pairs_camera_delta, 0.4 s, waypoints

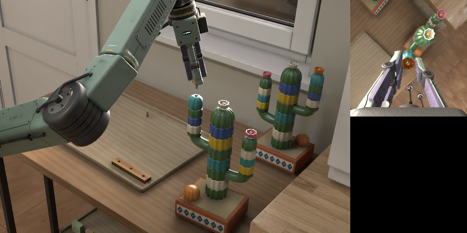R 50 -98 1141, 23 83 50, 7 50 -86, 23. Base. Camera 860, 3 -86 -50

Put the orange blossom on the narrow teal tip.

position x=-1 y=+16 z=+10 rotation rx=+0.0 ry=+0.0 rz=+0.0 grip=-3
